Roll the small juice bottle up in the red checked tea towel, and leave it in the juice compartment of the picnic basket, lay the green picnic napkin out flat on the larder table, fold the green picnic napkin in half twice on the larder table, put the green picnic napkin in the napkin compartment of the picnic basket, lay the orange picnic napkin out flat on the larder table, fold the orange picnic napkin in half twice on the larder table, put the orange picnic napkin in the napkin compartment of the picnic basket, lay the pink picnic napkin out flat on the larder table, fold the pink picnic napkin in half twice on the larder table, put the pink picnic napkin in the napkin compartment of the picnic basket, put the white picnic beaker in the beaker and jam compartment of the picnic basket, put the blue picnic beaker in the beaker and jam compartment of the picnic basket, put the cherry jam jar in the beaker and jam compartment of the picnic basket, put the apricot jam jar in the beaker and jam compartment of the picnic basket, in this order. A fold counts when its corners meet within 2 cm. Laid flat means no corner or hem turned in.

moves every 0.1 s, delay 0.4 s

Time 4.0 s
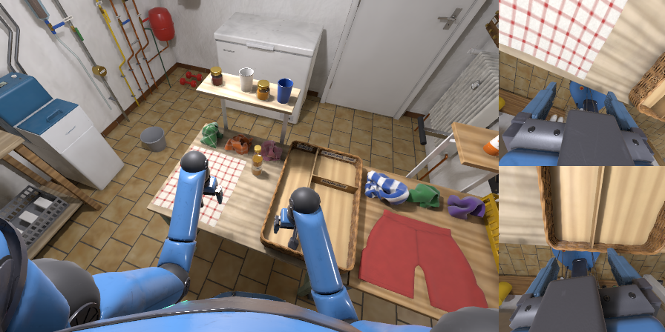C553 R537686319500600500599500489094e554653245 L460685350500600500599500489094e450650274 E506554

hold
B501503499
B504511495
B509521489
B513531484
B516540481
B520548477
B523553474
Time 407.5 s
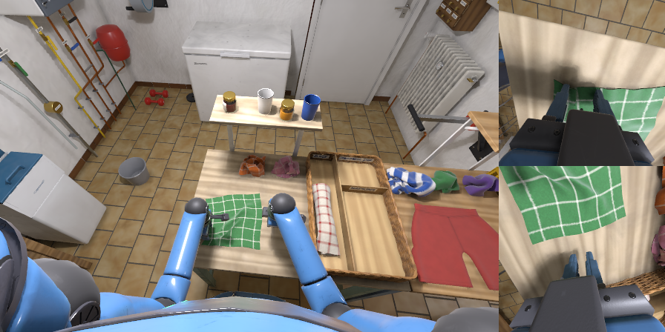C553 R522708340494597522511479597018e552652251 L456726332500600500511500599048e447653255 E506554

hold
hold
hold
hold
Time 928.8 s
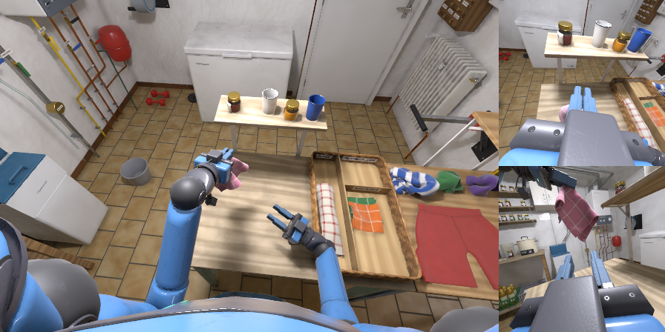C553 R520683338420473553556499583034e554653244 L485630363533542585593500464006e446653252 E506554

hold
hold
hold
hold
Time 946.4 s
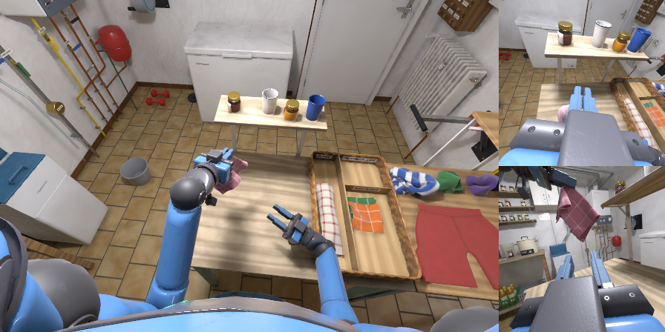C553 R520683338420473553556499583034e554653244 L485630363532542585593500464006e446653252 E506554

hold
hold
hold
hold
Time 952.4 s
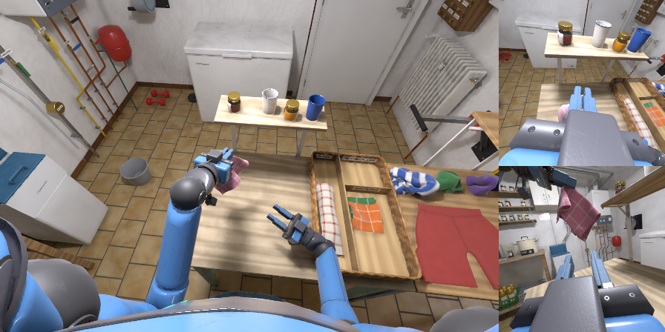C553 R520683338420473553556499583034e555653244 L485630363532542585593500464006e446653252 E506554

hold
hold
hold
hold
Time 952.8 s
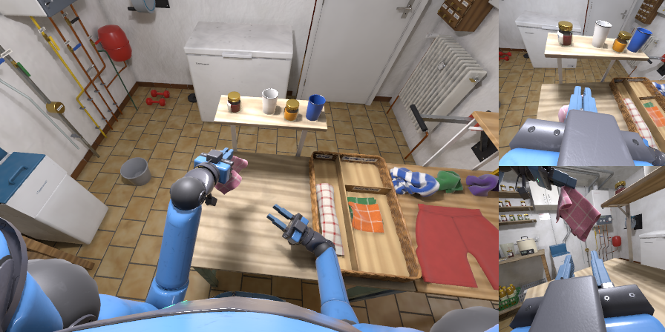C553 R520683338420473553556499583034e555653244 L485630363533542585593500464006e446653252 E506554

hold
hold
hold
hold
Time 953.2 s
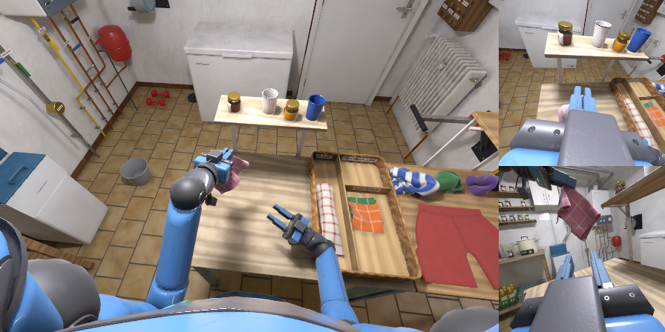C553 R520683338420473553556499583034e555653244 L485630363532542585593500464006e446653252 E506554

hold
hold
hold
hold
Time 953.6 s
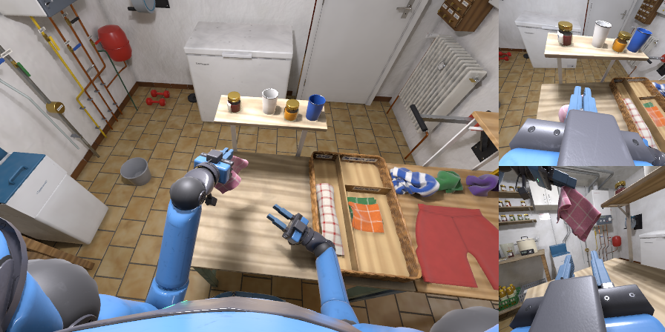C553 R520683338420473553556499583034e555653244 L485630363532542585593500464006e446653252 E506554

hold
hold
hold
hold
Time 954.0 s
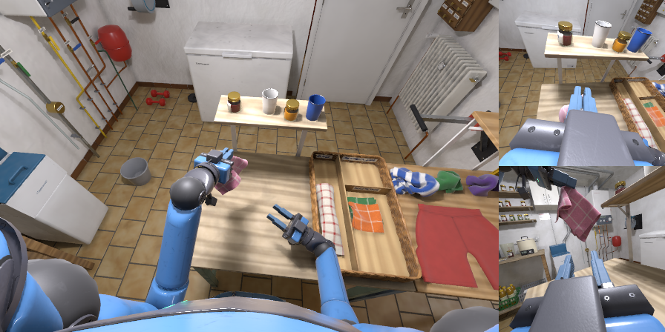C553 R520683338420473553556499583034e555653244 L485630363533542585593500464006e446653252 E506554

hold
hold
hold
hold
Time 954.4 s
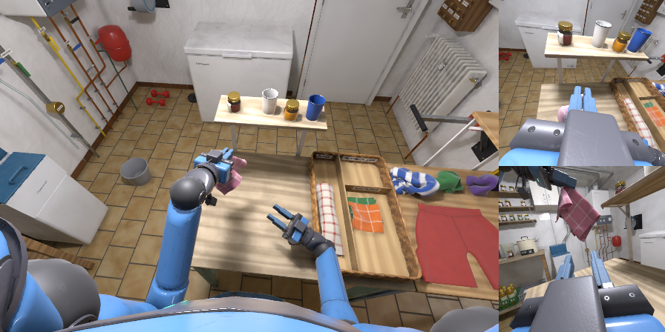C553 R520683338420473553556499583034e555653244 L485630363532542585593500464006e446653252 E506554

hold
hold
hold
hold
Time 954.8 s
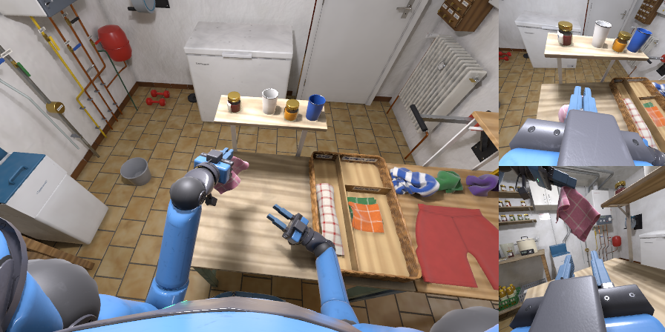C553 R520683338420473553556499583034e555653244 L485630363533542585593500464006e446653252 E506554

hold
hold
hold
hold
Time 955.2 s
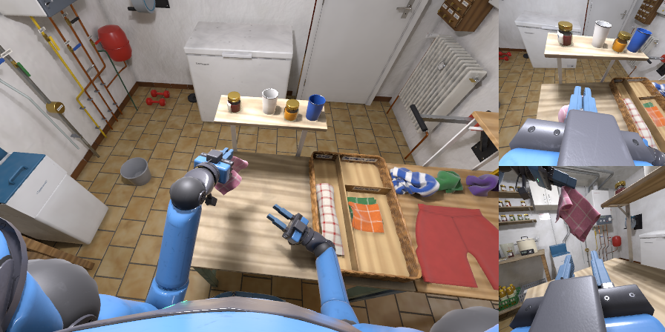C553 R520683338420473553556499583034e555653244 L485630363533542585593500464006e446653252 E506554

hold
hold
hold
hold
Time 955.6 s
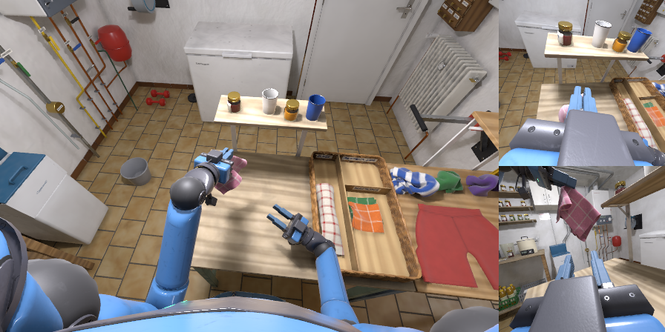C553 R520683338420473553556499583034e555653244 L485630363532542585593500464006e446653252 E506554

hold
hold
hold
hold
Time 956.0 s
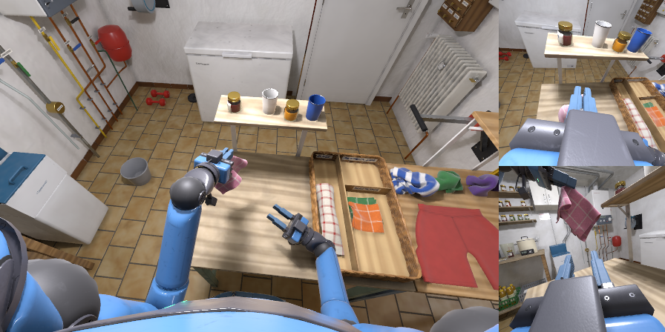C553 R520683338420473553556499583034e555653244 L485630363532542585593500464006e446653252 E506554

hold
hold
hold
hold
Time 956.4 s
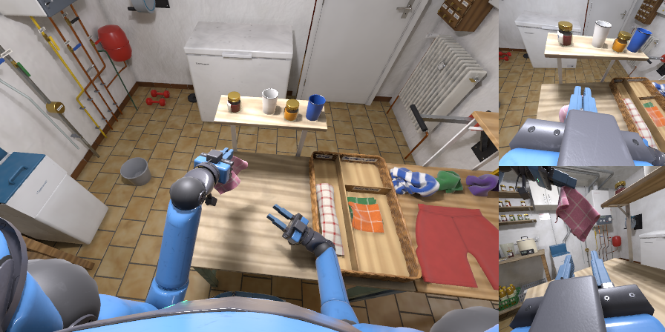C553 R520683338420473553556499583034e555653244 L485630363532542585593500464006e446653252 E506554

hold
hold
hold
hold
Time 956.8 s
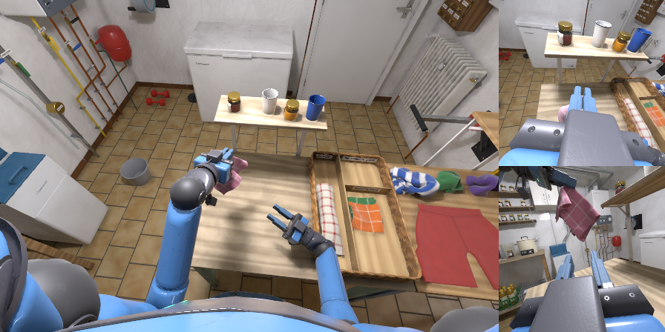C553 R520683338420473553556499583034e555653244 L485630363533542585593500464006e446653252 E506554

hold
hold
hold
hold
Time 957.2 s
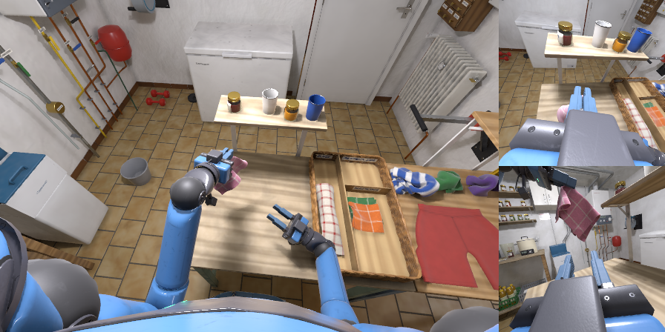C553 R520683338420473553556499583034e555653244 L485630363532542585593500464006e446653252 E506554

hold
hold
hold
hold
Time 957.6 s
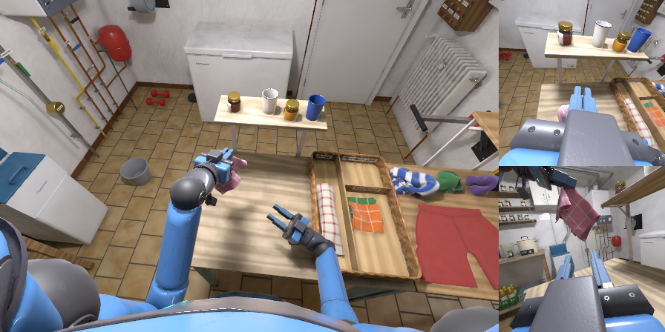C553 R520683338420473553556499583034e555653244 L485630363533542585593500464006e446653252 E506554

hold
hold
hold
hold
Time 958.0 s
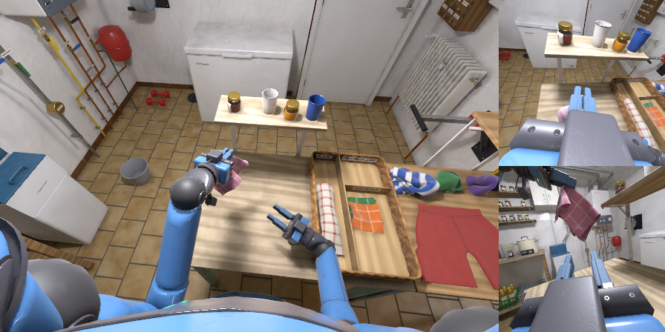C553 R520683338420473553556499583034e555653244 L485630363532542585593500464006e446653252 E506554

hold
hold
hold
hold
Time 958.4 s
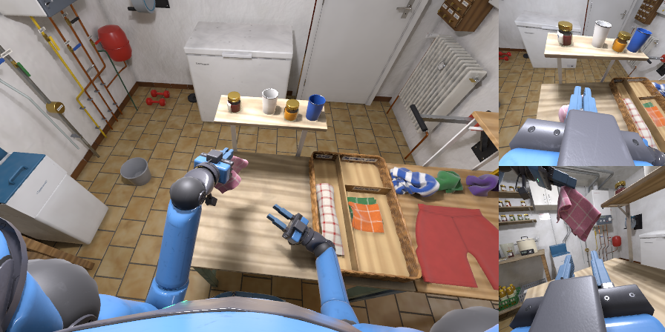C553 R520683338420473553556499583034e555653244 L485630363533542585593500464006e446653252 E506554

hold
hold
hold
hold
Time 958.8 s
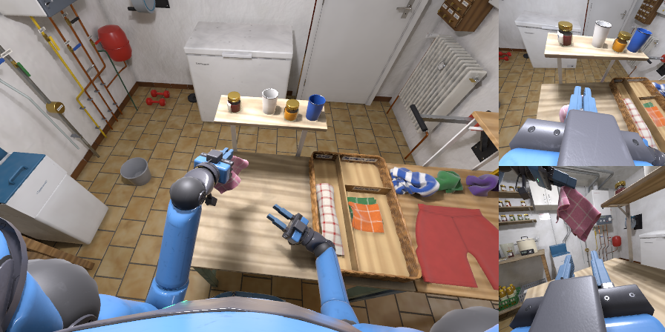C553 R520683338420473553556499583034e555653244 L485630363532542585593500464006e446653252 E506554

hold
hold
hold
hold
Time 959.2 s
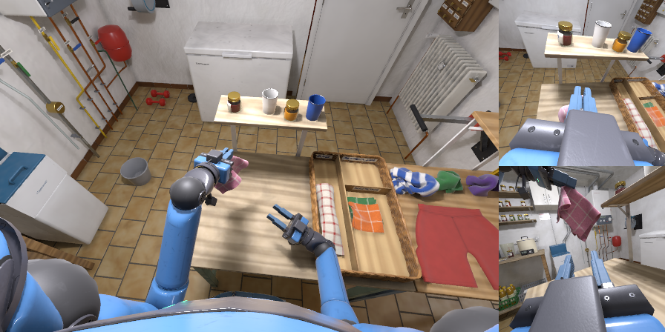C553 R520683338420473553556499583034e555653244 L485630363532542585593500464006e446653252 E506554

hold
hold
hold
R500500501499500500504
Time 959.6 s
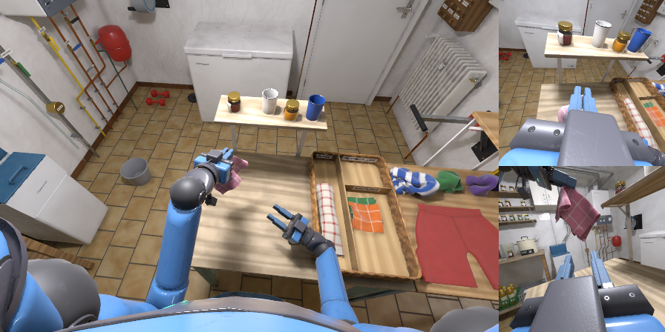C553 R520683338420473553556499583034e555653244 L485630363532542585593500464006e446653252 E506554

R499499501
R498496501500500500500
R496492500
R493487500
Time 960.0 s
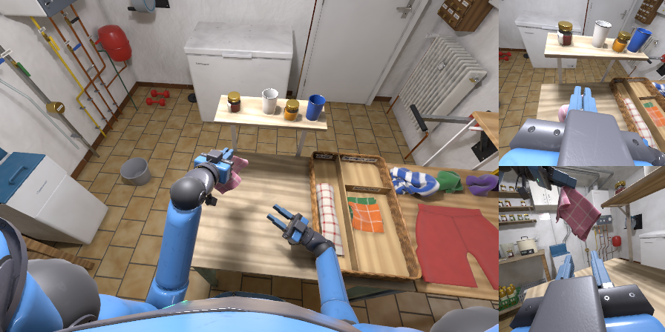C553 R520683338420473553556499583034e555653244 L485630363532542585593500464006e446653252 E506554

R490484500500499501500
R488484500499498502500
R487487500497497503500
R486489500496495506500
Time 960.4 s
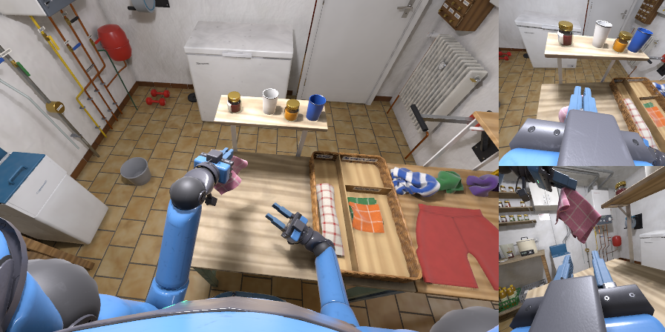C553 R518680338420473554556500583038e554653240 L485630363532542585593500464006e446653252 E506554

R484491501495493508500
R484492500494492508500
R484493499494492508500
R484493499494492509500
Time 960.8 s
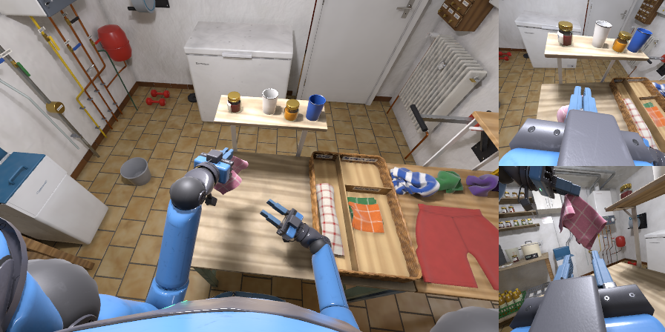C553 R513675338419471551552504585038e554653239 L485630363532542585593500464006e446653252 E506554

R483493500494492509500
R483494500494492508500
R484494499494492508500
R484494498494492509500
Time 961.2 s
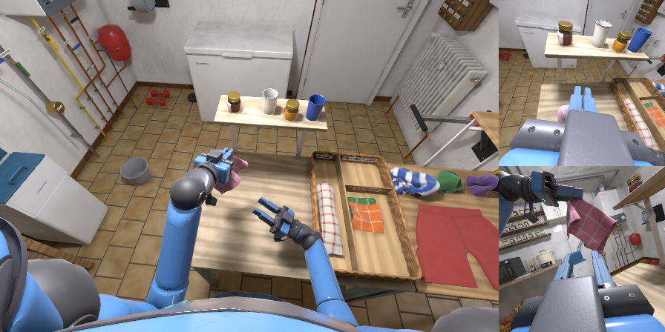C553 R506671338418465544540518590038e554653242 L485630363532542585593500464006e446653252 E506554

R483495498494491509500
R484496499494492508500
R484497499494492508500
R483497499494492508500
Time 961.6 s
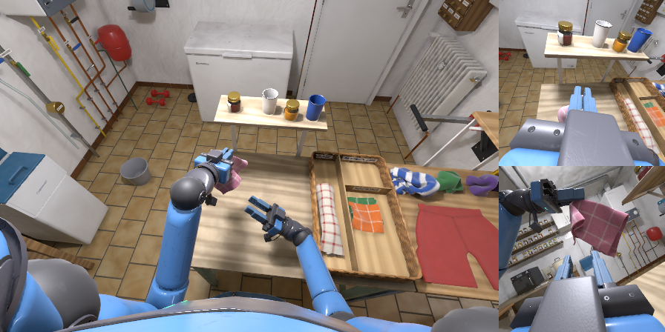C553 R497668338418456537524533591038e554652248 L485630363532542585593500464006e446653252 E506554

R483496498494492509500
R484496498494492509500
R484496499494492508500
R484496499494492508500
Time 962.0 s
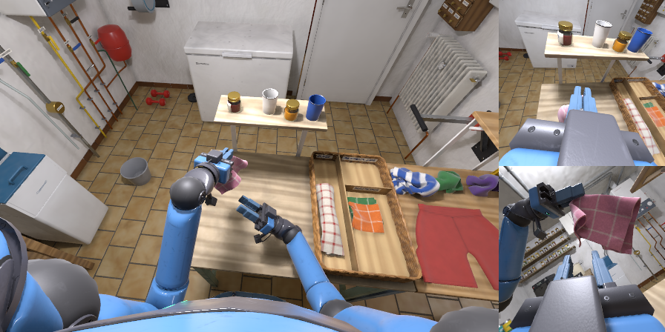C553 R491666338420450532509542590038e552652253 L485630363532542585593500464006e446653252 E506554

R484496499495493508500
R488497500496495506500
R492498500497496504500
R496499500498497502500
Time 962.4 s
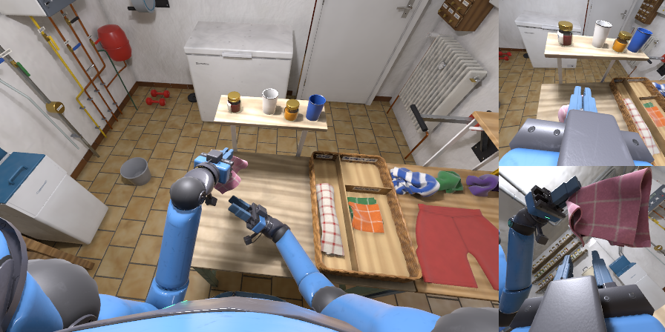C553 R483665337423442527492551586038e549651260 L485630363533542585593500464006e446653252 E506554

R498499500
hold
hold
hold
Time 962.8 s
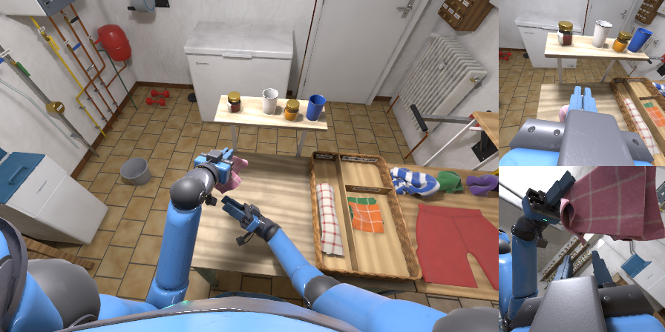C553 R479664337427437525481554582038e545649266 L485630363533542585593500464006e446653252 E506554

hold
hold
hold
hold
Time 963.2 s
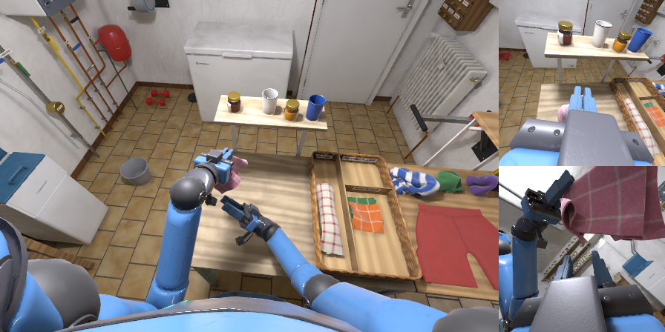C553 R478664337427437525480555581038e545649267 L485630363532542585593500464006e446653252 E506554

hold
hold
hold
hold
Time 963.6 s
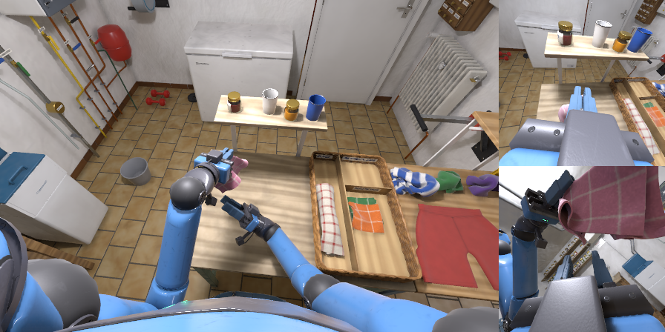C553 R478664337427437525480555581038e545649266 L485630363532542585593500464006e446653252 E506554

hold
hold
hold
hold
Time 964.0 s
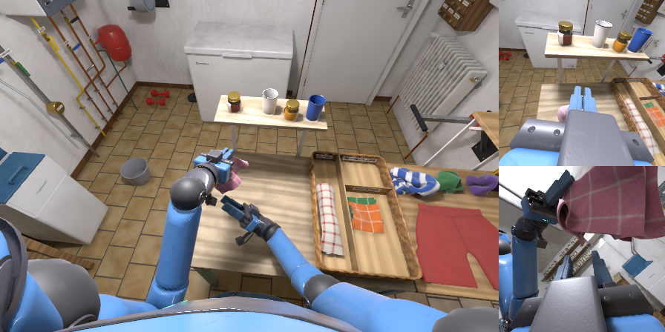C553 R478664337427437525480555581038e545649266 L485630363532542585593500464006e446653252 E506554

hold
hold
hold
hold
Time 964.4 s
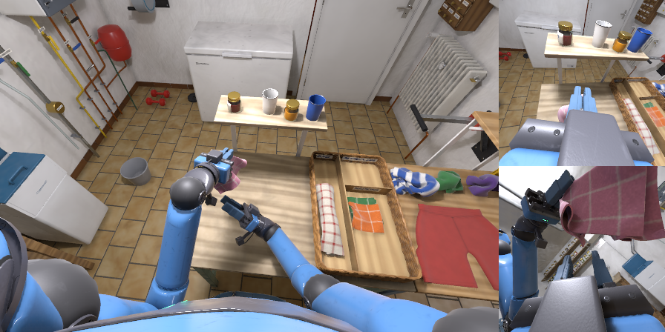C553 R478664337427437525480555581038e545649266 L485630363532542585593500464006e446653252 E506554

hold
hold
hold
hold
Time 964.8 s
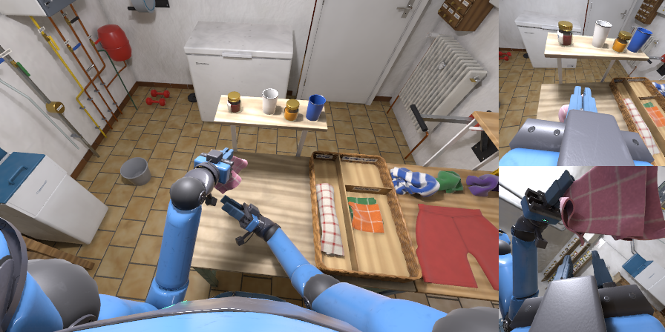C553 R478664337427437525480555581038e545649266 L485630363533542585593500464006e446653252 E506554

hold
hold
hold
hold
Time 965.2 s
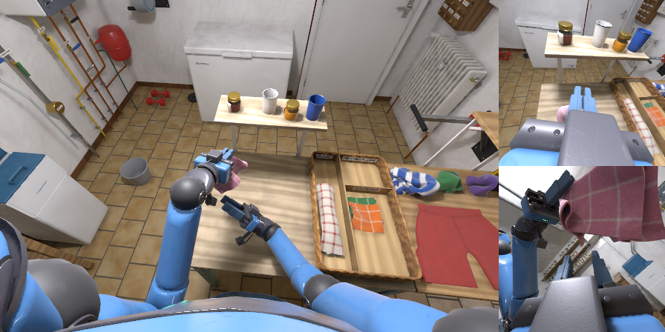C553 R478664337427437525480555581038e545649266 L485630363533542585593500464006e446653252 E506554

hold
hold
hold
hold
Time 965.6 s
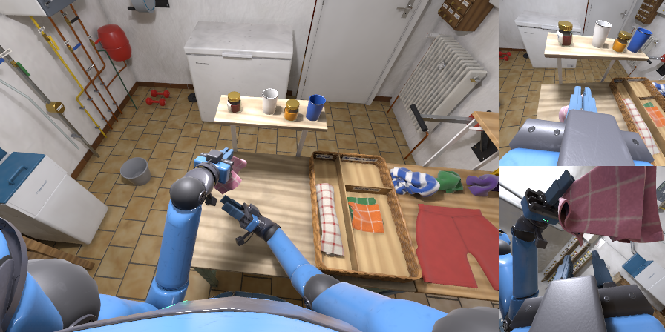C553 R478664337427437525480555581038e545649266 L485630363533542585593500464006e446653252 E506554

hold
hold
hold
hold
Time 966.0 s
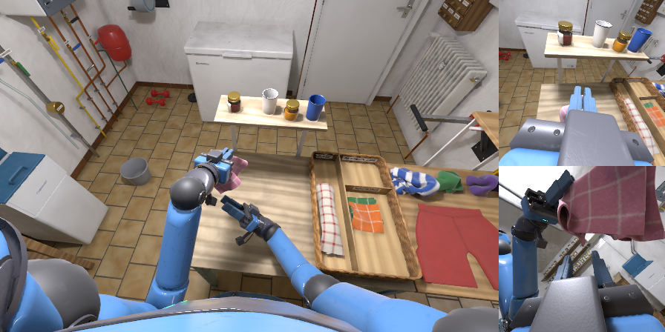C553 R478664337427437525480555581038e545649266 L485630363533542585593500464006e446653252 E506554

hold
hold
hold
hold
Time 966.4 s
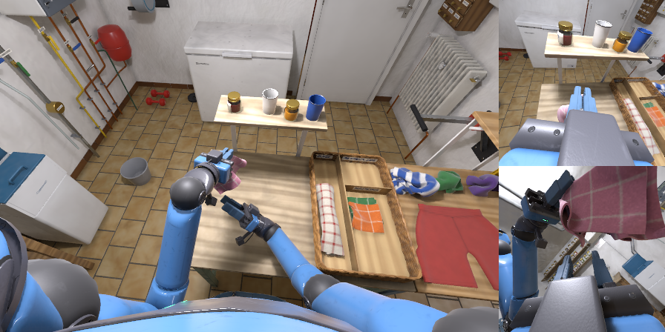C553 R478664337427437525480555581038e545649266 L485630363532542585593500464006e446653252 E506554

hold
hold
hold
hold
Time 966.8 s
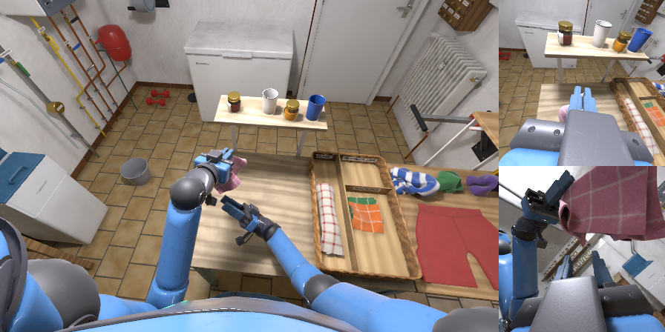C553 R478664337427437525480555581038e545649266 L485630363532542585593500464006e446653252 E506554

hold
hold
hold
hold
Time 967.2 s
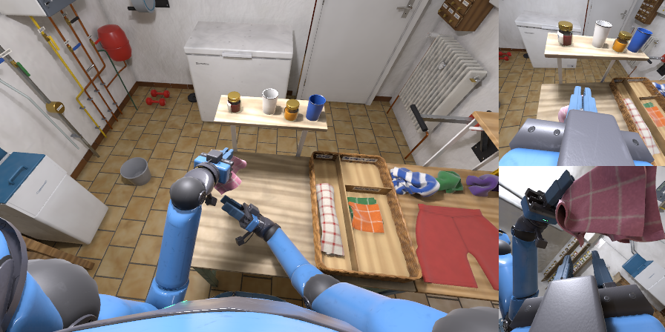C553 R478664337427437525480555581038e545649266 L485630363533542585593500464006e446653252 E506554

hold
hold
R500499500
R499496501
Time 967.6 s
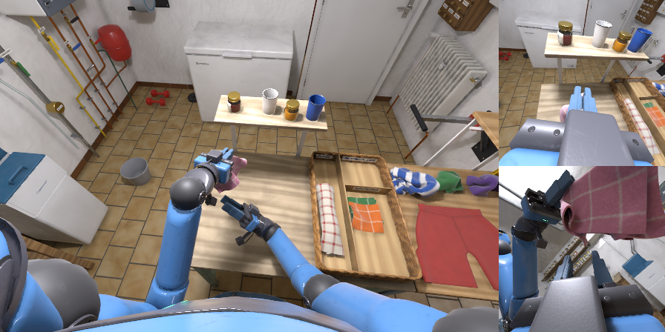C553 R478664337427437525480555581038e545649266 L485630363533542585593500464006e446653252 E506554

R498494503
R497492505
R496489507
R496488508
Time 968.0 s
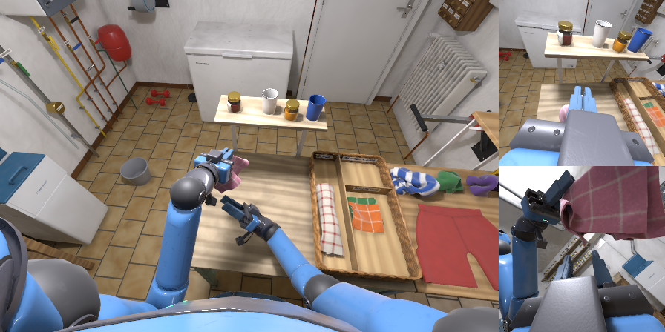C553 R478663338427437525481555582038e545649266 L485630363532542585593500464006e446653252 E506554

R496487509
R496488508
R497489507
R498491506
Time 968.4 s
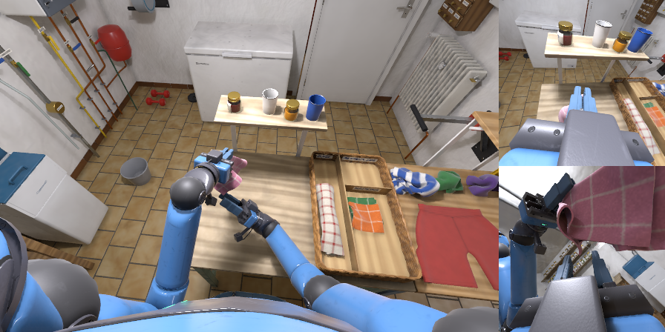C553 R477659340427437525480554582038e545649266 L485630363532542585593500464006e446653252 E506554

R498494505
R498496503
hold
R500499500
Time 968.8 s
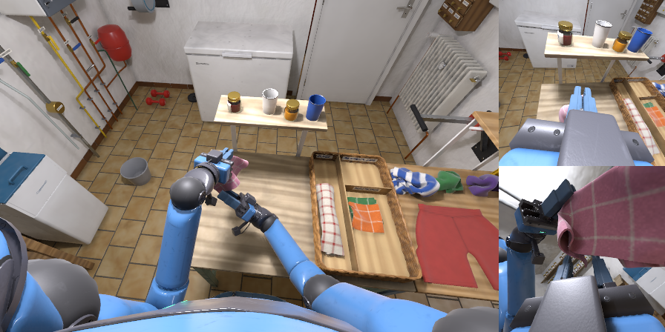C553 R475654343427437525480554582038e545649266 L485630363533542585593500464006e446653252 E506554

hold
hold
hold
hold
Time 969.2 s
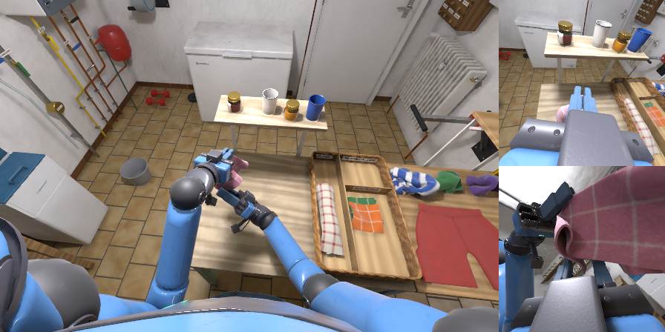C553 R475653345427437525480555581038e544649267 L485630363533542585593500464006e446653252 E506554

hold
hold
hold
hold
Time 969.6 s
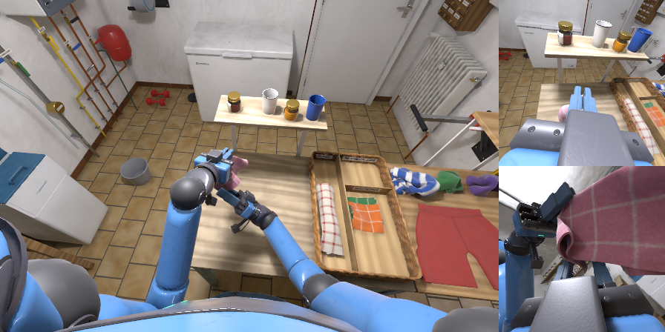C553 R475653345427437525480555582038e544649267 L485630363533542585593500464006e446653252 E506554

hold
hold
hold
hold
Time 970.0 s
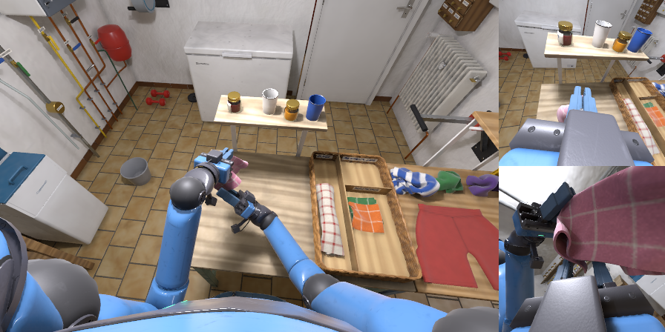C553 R475653345427437525480555581038e544649267 L485630363533542585593500464006e446653252 E506554

hold
hold
hold
hold
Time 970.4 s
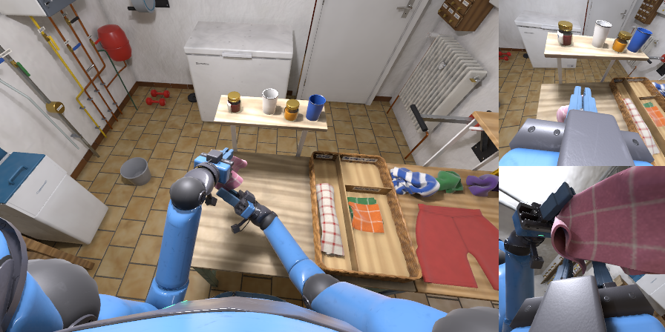C553 R475653345427437525480555581038e544649267 L485630363533542585593500464006e446653252 E506554

hold
hold
hold
hold
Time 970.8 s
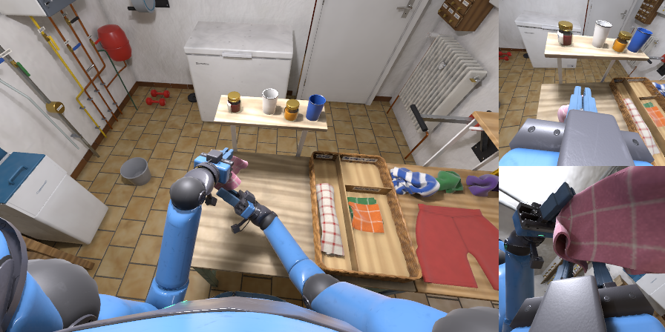C553 R475653345427437525480555581038e544649267 L485630363532542585593500464006e446653252 E506554

hold
hold
hold
hold
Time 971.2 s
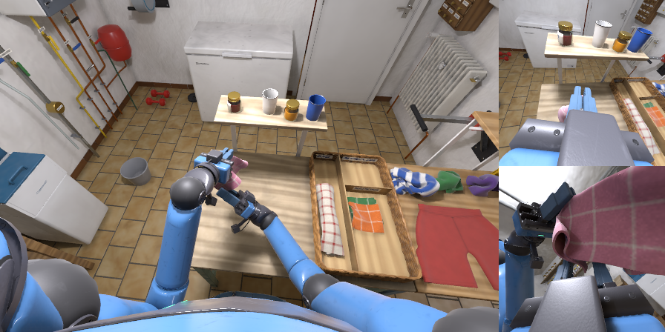C553 R475653345427437525480555581038e544649267 L485630363533542585593500464006e446653252 E506554

hold
hold
R500500500500500500496
hold
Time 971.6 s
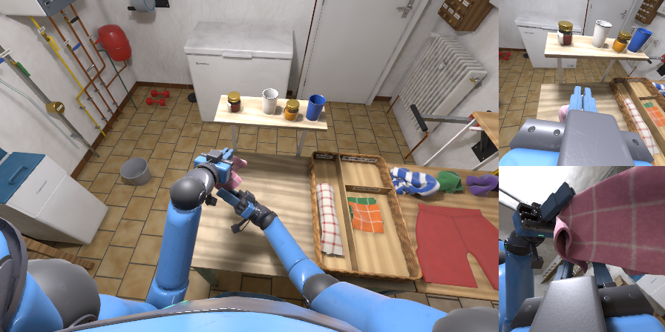C553 R475653345427437525480555581038e544649267 L485630363533542585593500464006e446653252 E506554

hold
hold
R500499500500500500496
hold
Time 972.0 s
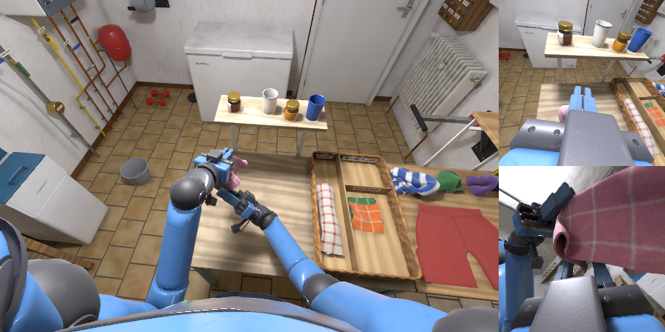C553 R475653345427437525480555581038e544649267 L485630363532542585593500464006e446653252 E506554

R500500499500500500496
hold
R500500500500500500496
hold
